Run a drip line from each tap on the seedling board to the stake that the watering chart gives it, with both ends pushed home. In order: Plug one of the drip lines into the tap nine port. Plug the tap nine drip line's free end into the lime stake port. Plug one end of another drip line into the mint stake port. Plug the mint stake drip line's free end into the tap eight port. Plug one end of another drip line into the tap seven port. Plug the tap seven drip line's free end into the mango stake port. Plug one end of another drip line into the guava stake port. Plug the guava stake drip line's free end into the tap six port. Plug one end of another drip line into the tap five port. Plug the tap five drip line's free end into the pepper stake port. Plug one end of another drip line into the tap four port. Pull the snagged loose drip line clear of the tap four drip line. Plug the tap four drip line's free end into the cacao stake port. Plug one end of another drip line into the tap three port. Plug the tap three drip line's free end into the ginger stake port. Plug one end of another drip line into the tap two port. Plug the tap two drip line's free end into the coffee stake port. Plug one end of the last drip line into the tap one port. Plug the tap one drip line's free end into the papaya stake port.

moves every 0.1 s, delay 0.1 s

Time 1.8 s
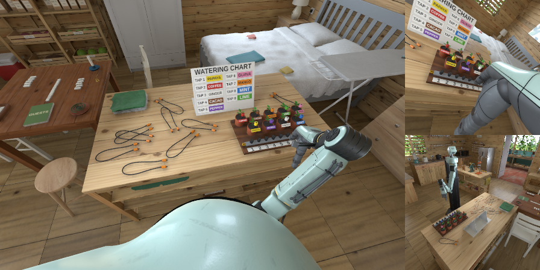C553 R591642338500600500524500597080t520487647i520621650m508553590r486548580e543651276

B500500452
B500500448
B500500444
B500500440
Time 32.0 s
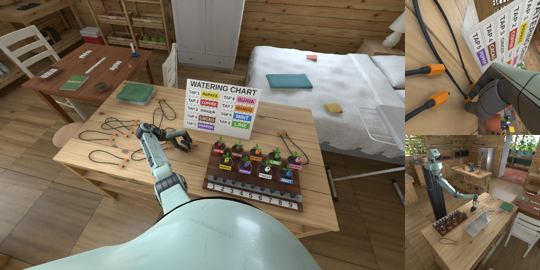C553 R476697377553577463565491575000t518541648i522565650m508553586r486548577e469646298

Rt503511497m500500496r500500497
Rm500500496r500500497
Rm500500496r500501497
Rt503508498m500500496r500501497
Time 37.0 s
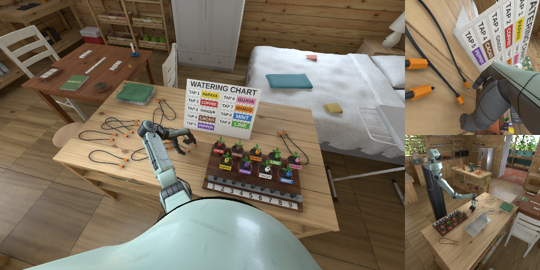C553 R479693375548581465564495577043t520514645i520600648m508553589r486548580e474650293

Rt501506490i502491487
Rt501508495i502491493
Rt501510497i501490498
Rt501509499i501495500
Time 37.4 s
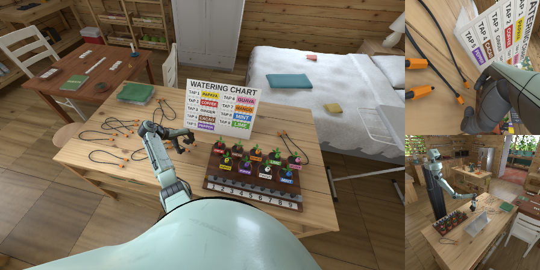C553 R479693375548581465564495577027t522524630i522587630m508553589r486548580e474650293

Ri501495500
Rt500499501i500499500
Rt500495499i501495499m500500499r500500499
Rt500497500i500499500m500500501r500501500
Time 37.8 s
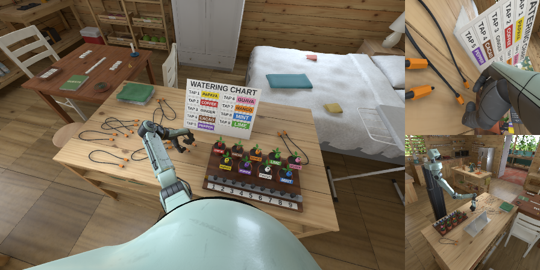C553 R479693375548581465564495577015t522532629i523580630m508553589r486548580e474650293

Rt500503499m500500501r500501500
Rt500502500i500499500m500500501r500500499
Ri500501500r500499500
Rt500502500
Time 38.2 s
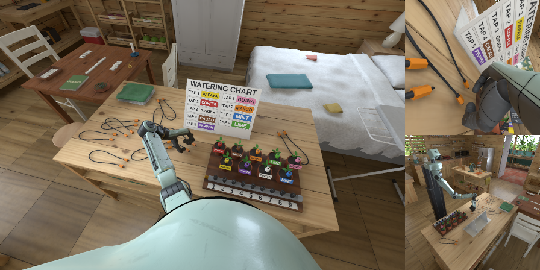C553 R479693375548581465564495577015t522531628i523578630m508553590r486549579e474650293

Ri500498500m500500499
Rt500500501i499500500m500500499
Rt500501500i500501500m499500500
Ri500501500m500500501
hold
R500500500500501500500
R499501498501502501500
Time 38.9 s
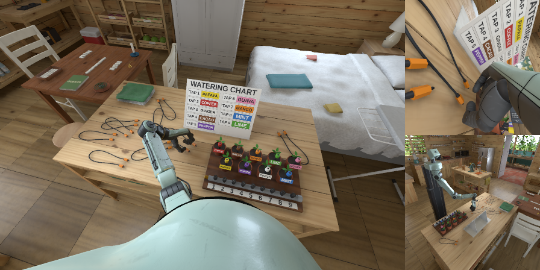C553 R479693375548581465564495577013t522533629i523579630m508552590r487548580e474650293

R499502496501503502500
R500503497500502502500
R500504499
R500506500
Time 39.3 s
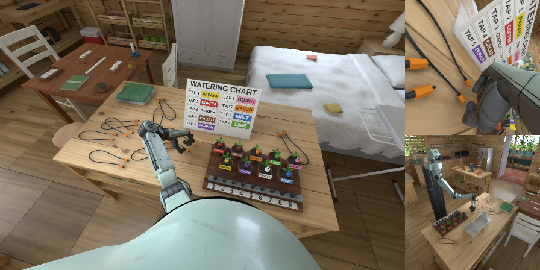C553 R479694374545582465566496575013t522533629i523579630m508552590r487548580e474650293

R500506500
R500505500
R500505500
R500506500
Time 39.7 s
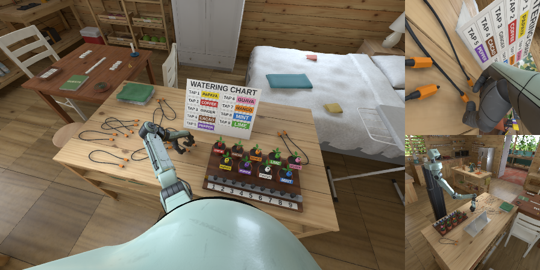C553 R479696374545582464566496575013t522533629i523579630m508552590r487548580e474650293

R501506500
R501505500
R500505500
R500506499
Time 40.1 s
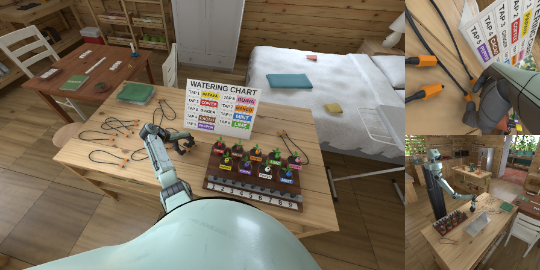C553 R479699374545582464566496575013t522533629i523579630m508552590r487548580e474650292

R500505499
R500503499
R500502500
R500502500
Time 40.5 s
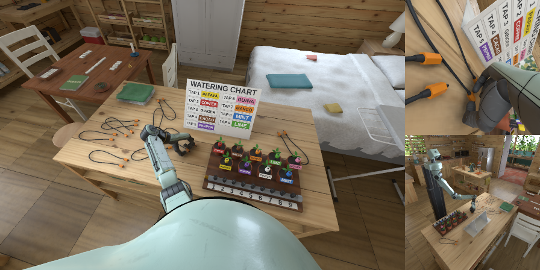C553 R479701374545582464566496575013t522533629i523579630m508552590r487548580e474651292

hold
R500501501
hold
R500501500
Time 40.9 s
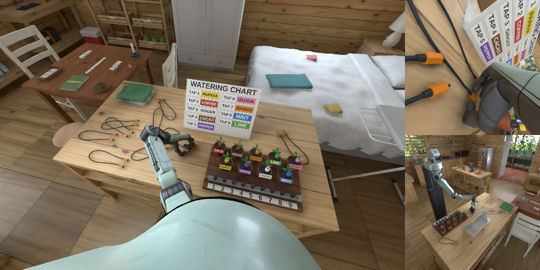C553 R479702374545582464566496575013t522533628i523579630m508552590r487548580e474651292

hold
R500502500
hold
R500500500
hold
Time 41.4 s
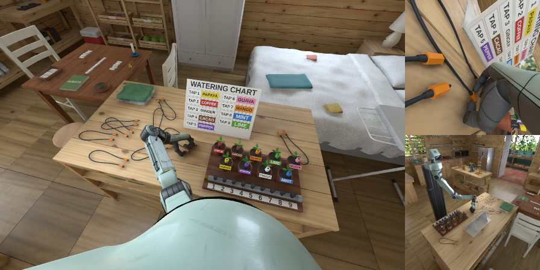C553 R478702374545582464566496575013t521534628i523579630m508552590r487548580e474650293

Rt501499501
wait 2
Rt501499501
Rt501502500i500498500
Rt500505500i500495500
hold
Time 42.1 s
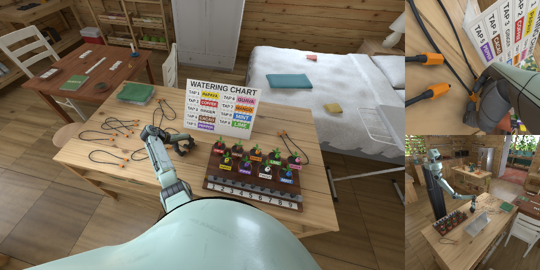C553 R478702374545582464566496575013t522534628i523579630m508552590r487548580e474650293

Ri500495500
Ri501495500
hold
Rt501502500i501495500
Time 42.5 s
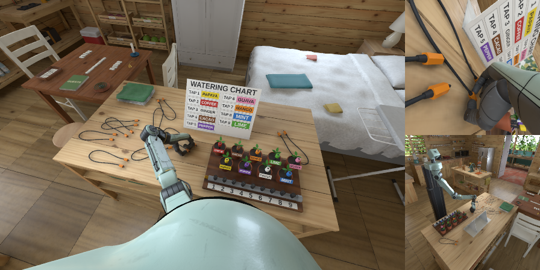C553 R478702374545582464566496575005t522539628i524573630m508552590r487548580e474650293

Ri500495500
Rt501500500i499500500
Rt500501499i500499499m500500499r500500499
Rt501503498i501497498m500499496r500500497
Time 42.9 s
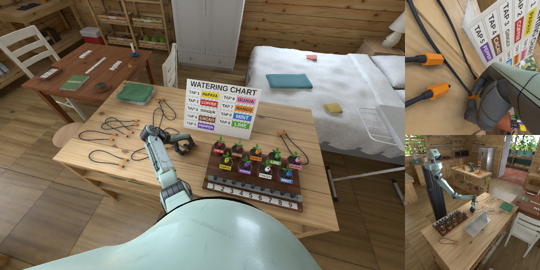C553 R478702374545582464566496575003t522539629i524570631m508552590r487548580e474650293

Rr500500496
R500501500t500503499m500500496r500500496
Rm500500496r500500496
Rm500500496r500500497
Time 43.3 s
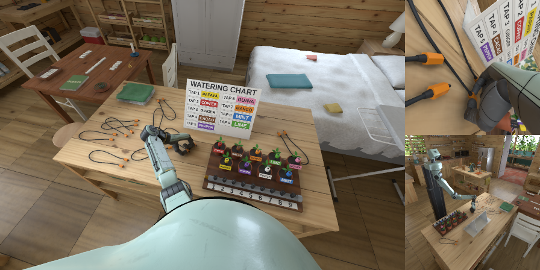C553 R478702374545582464566496575002t522540628i525569630m508552586r487548576e474650293

Rt500504499i500497499m500500496r500501497
Ri500496499m500500496r500501497
Rm500500496r500501497
Rt501504499m500500497r500501497
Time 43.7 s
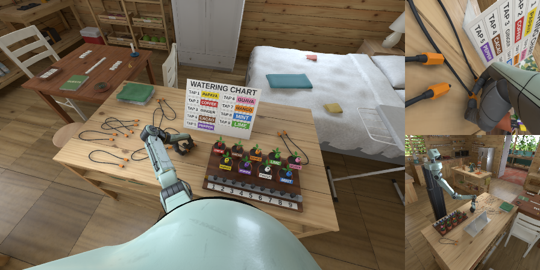C553 R478702374545582464566496575001t522540628i524569630m508552580r486549571e474650293

Rm500501497
hold
Rm500502498r500502499
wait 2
R501499500
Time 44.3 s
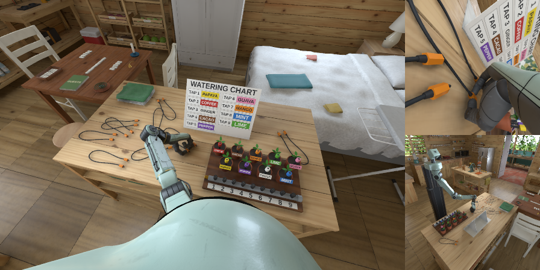C553 R478702374545582464566496575002t522540628i524569630m508554576r486551568e474650293

R501496500
R500493500
R499491500t500502499i500498500m500499502r500499501
R499490500m500499504r500499503
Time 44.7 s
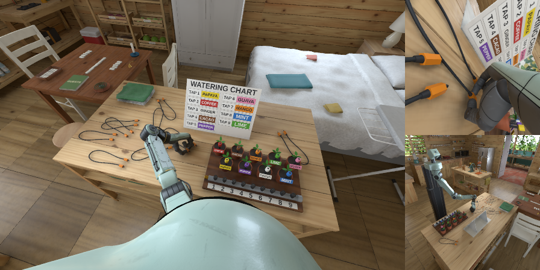C553 R479700374545582464566496575002t522540629i524569630m508554575r486552568e474651292

R500492500m500499505r500499504
R500495500r500499503
hold
hold
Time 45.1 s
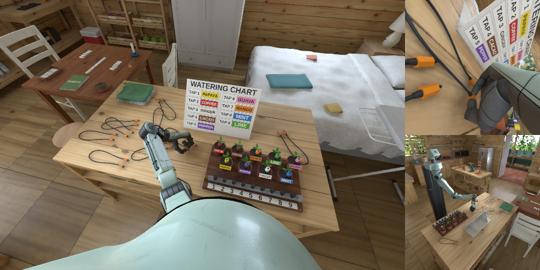C553 R478697374545582464566496575002t522540629i524569631m508553580r487550572e474650292

hold
hold
Ri501497498m500500501
Rt501503499m500500499
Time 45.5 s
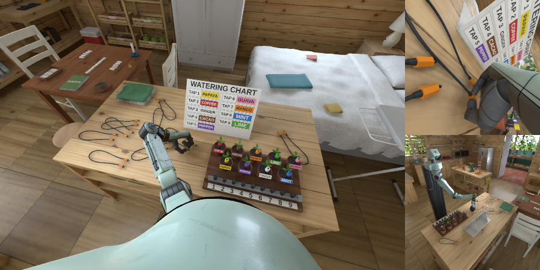C553 R478697374545582464566496575002t522540629i524569631m508553581r487550572e474650292

Rt501504498i501496498r500500499
hold
Rm500500499
Rt500504499r500501499
hold
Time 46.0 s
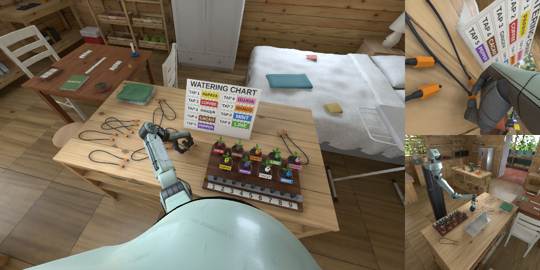C553 R478697374545582464566496575002t522540628i525569630m508553580r487550571e474650292

hold
hold
Rt501506498i501495498
Rt501508497i501493497m500501498r500500499
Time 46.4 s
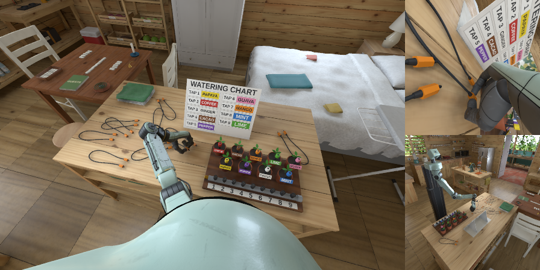C553 R478697374545582464566496575002t522540629i525569630m508553579r487551570e474650292

Rr500500498
Rm500501498r500501498
Ri501493497m500500498
hold
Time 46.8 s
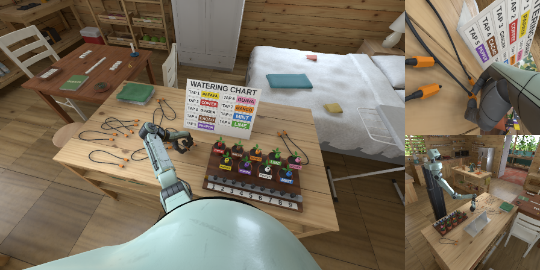C553 R478697374545582464566496575002t522540629i525568631m508554577r486552568e474650292

hold
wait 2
R500495500501500500500
R500489499502499499500
R501482499503499498500
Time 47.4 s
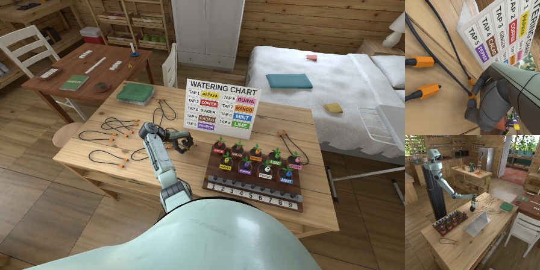C553 R478696374545582465566496575001t522540629i524568631m508554576r486552568e474651292

R502475499504499498500
R502468499506497497500
R503464499509496495500t502510495i502491496r500500499
R504463499511496494500t502512495i502490495
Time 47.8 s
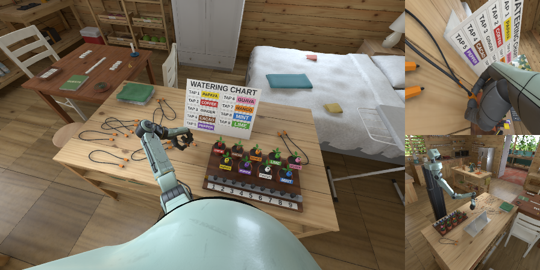C553 R479685374548583472564488576001t522540629i524568631m508554576r486552568e474652289

R504463498512495493500t502513494i502488494
R503464498512495493500t502515493i502487493
R503465498512495493500t502516492i502486492
R504465498512495493500t503517491i503485491
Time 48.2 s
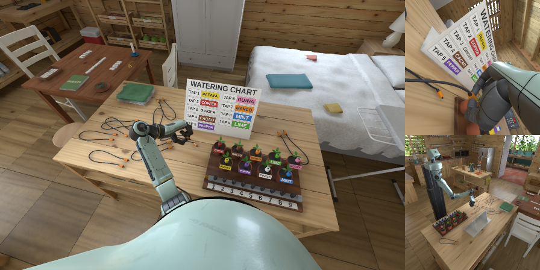C553 R481669374557582491556469577001t522540629i524568631m508554576r487552567e475656283

R504466498512495493500
R504465498513495493500
R505465498513495493500
R505465499513495493500
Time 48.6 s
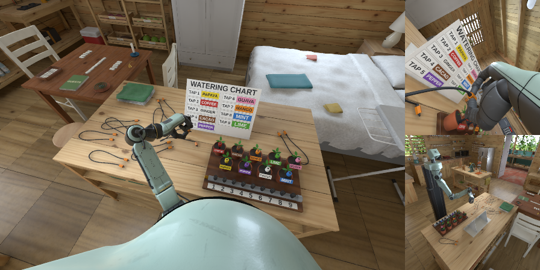C553 R483653374564576510547450573001t522541629i527568631m508554576r487552567e477659277

R505465499513495493500
R505464499512496494500
R506464499510496495500
R508464499509496496500
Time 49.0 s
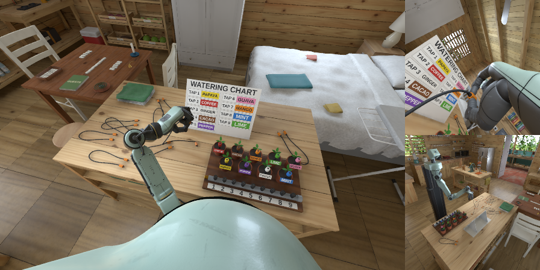C553 R485636374569566529537433565001t522541629i527568631m508554576r487552567e479660273

R509463499508497496500
R510463500507498497500
R509463500507498497500
R509463501506497497500
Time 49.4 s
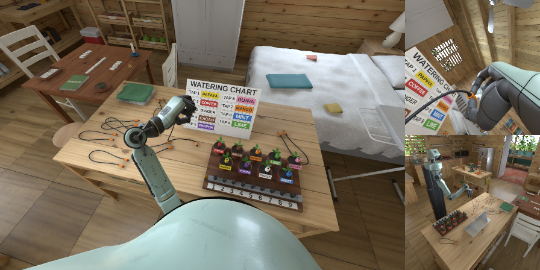C553 R489620374571558539530424558001t522541629i527568631m508554576r487552567e479661273

R509463501506498498500
R509463501506498498500
R509463500506498498500
R510464499506498498500
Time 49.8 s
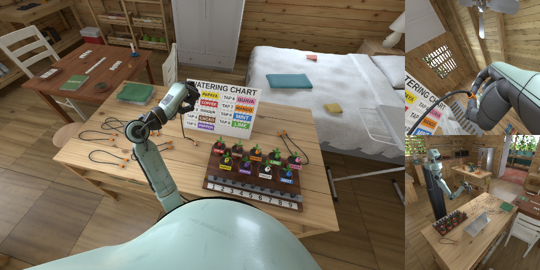C553 R493603375571552547525419552001t522541629i527568631m508554576r487552567e478659277

R510464499506498498500
R509464499505498498500
R509463499505498498500
R509462499506498498500t505516491
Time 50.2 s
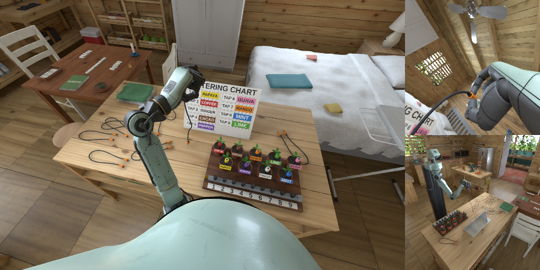C553 R497586374571546553522414546001t521541629i527568631m508554576r487552567e477656283

R509462499506498498500
R509463499506497498500
R509463499506497497500
R509463499506498498500
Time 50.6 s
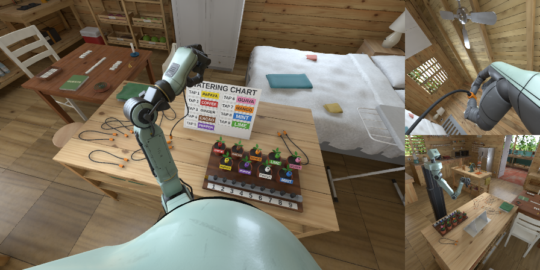C553 R501569374570540559518410540001t523541629i527568631m508554576r487552567e475651292

R508464499506498498500
R508469499505498498500
R507474499504498499500
R506481500503499499500
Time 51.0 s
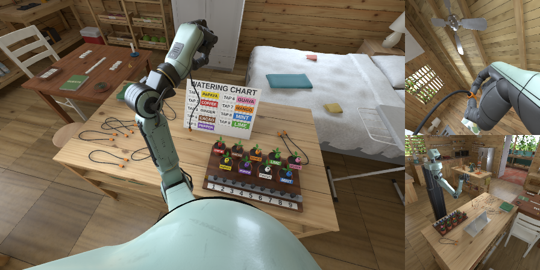C553 R504554374569533564514407533001t523541629i527568631m508554576r487552567e474645300

R504487501502499499500
R502493501t504515492i500487492
R501498500501500500500t503511495i499491495
Rt503508497i499493497
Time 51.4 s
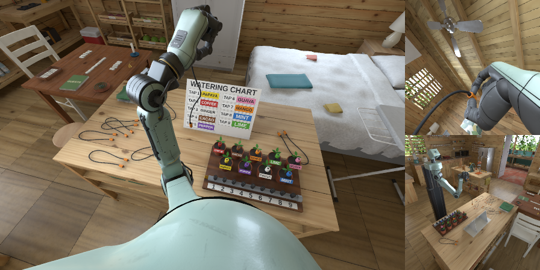C553 R506547374569530566512406531001t523541629i527568631m508554576r487552567e474642305

hold
Rt502508496i501494497
hold
hold
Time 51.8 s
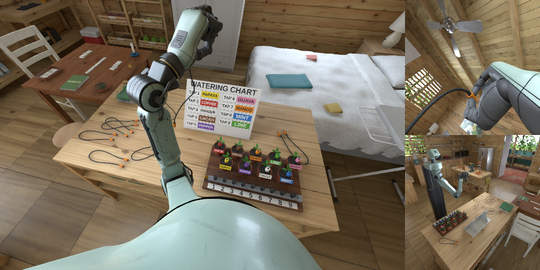C553 R506547374569530566512405530001t524540629i525568631m508554576r487552567e474642304

hold
hold
hold
hold
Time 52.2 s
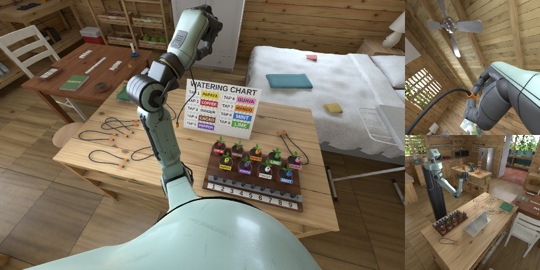C553 R506547374569530566512405530001t524540629i525568631m508554576r487552567e474643304

hold
hold
hold
hold
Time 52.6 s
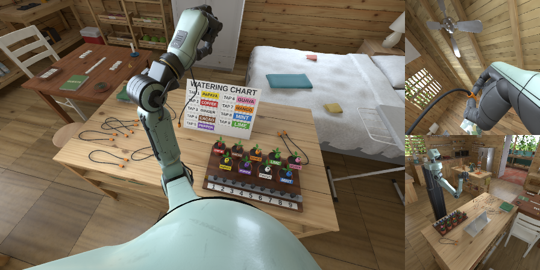C553 R506547374569530566512405530001t524540629i525568631m508554576r487552567e474643304

hold
hold
hold
hold
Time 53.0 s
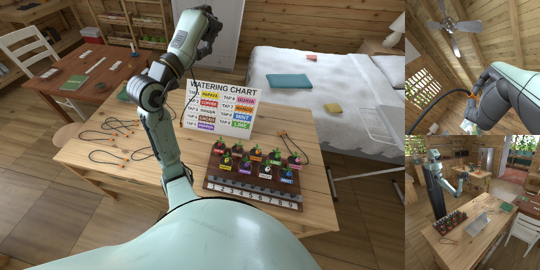C553 R506547374569530566512405530001t524540629i525568631m508554576r487552567e474643304

hold
hold
hold
hold
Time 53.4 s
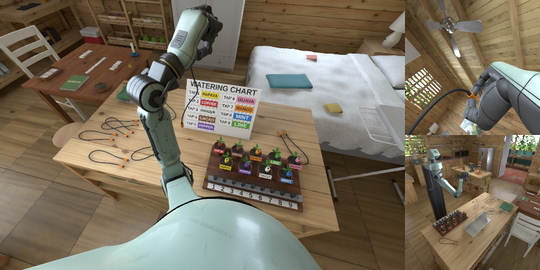C553 R506547374569530566512405530001t524540629i525568631m508554576r487552567e474643304

hold
hold
hold
Rt500508496
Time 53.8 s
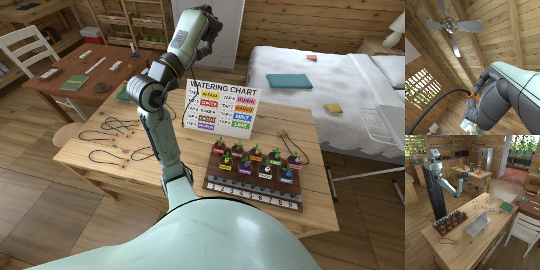C553 R506547374569530566512405530001t524540629i525568631m508554576r487552567e474643304

hold
hold
hold
hold
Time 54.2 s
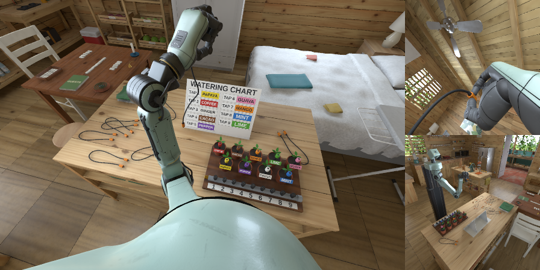C553 R506547374569530566512405530001t523541629i525568631m508554576r487552567e474643304

hold
hold
hold
hold
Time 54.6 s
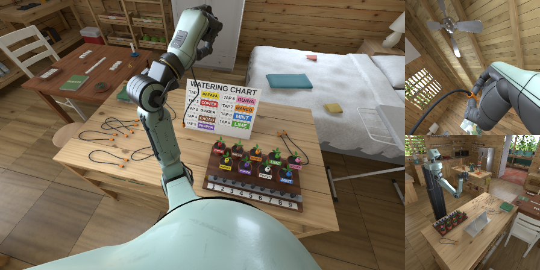C553 R506547374569530566512405530001t523541629i525568631m508554576r487552567e474643304

hold
hold
hold
hold
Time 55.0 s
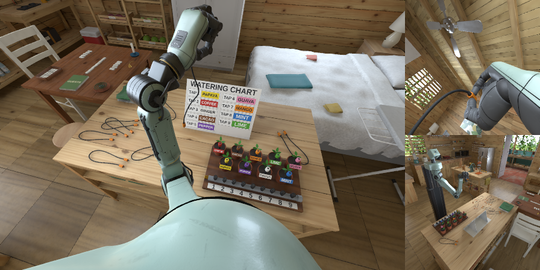C553 R506547374569530566512405530001t523541629i525568631m508554576r487552567e474643304

hold
hold
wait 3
R506500499500501500500
R513499497500502500500
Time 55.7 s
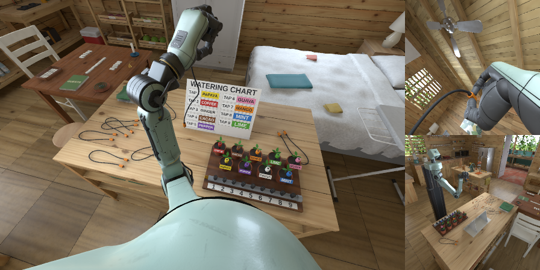C553 R506547374569530566512405530001t523541629i525568631m508554576r487552567e474643304

R521500497500503500500
R527500496500503500500
R534499495500504500500
R539499494500506500500t501509496i501492497
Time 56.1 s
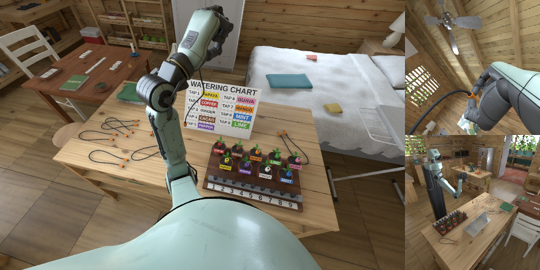C553 R515547373571530563513405530001t523541629i525568631m508554576r487552567e479643305

R543500493500506500500t501511495i501491496
R544500493500506500500t501512494i502489495
R542500493500506501500t502514493i503488494
R540500493500506501500t502515492i503487493
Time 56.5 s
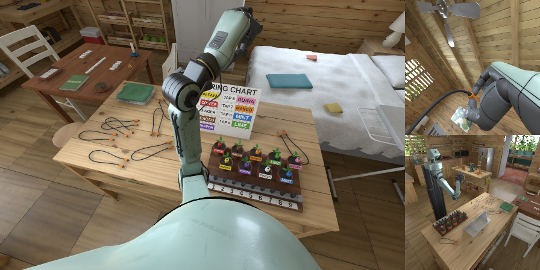C553 R533547370577530557516405529001t522541629i524568631m508554576r487552567e490643308

R540499492500506500500t502517491i502485491
R540499491500506500500
R541499492500506500500t503514493i499487492
R542499494500506500500t504515492i499485491
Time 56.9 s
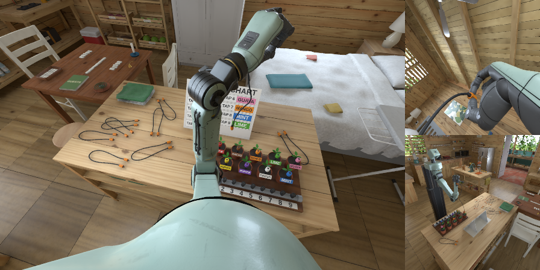C553 R552547366581531550519406527000t521542628i529568631m508554576r487552567e501643309

R543499494500506500500t505514493i500486492
R542499493500506500500t504513494i502489494
R541500492501506500500t504514493i503487493
R540501492501506500500t504516492i503486492
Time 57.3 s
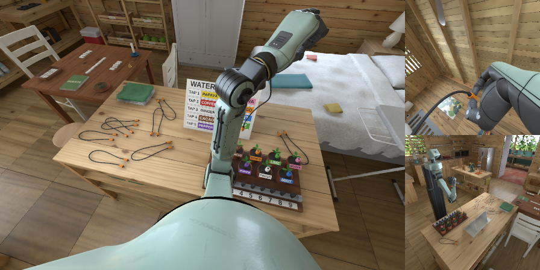C553 R571547362585531542522406526001t522541629i524568631m508554576r487552567e514642309

R540503489500506500500t504517491i503485491
R539503486500507500500
R538504484500507500500t503515492i502487492
R537505482500507499500t503513493i502488493
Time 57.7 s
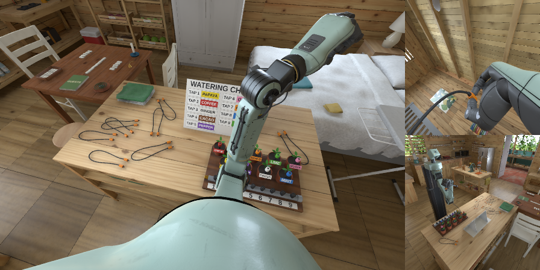C553 R589548357589531534524406523001t522541629i524568631m508554576r487552567e524642306

R537506481500508499500t503511495i502490495
R536505480500508500500t503513494i502489494
R536505481500508500500t502509496i501493496m500501499
R537506481500508500500t502508496
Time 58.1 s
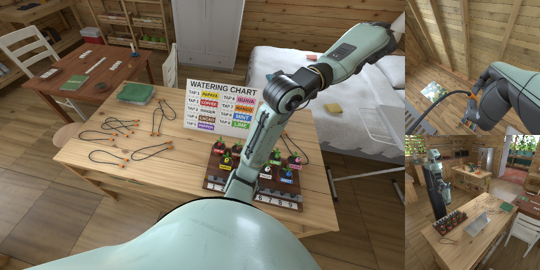C553 R606550348592531524526406520001t522541629i525568631m508554576r487552567e532643300

R537506481500507500500t502510495i501492495
R537506481500507500500t502509496i501493496
R536505480500508500500t502508497i501493497
R536505481500508500500m500499501
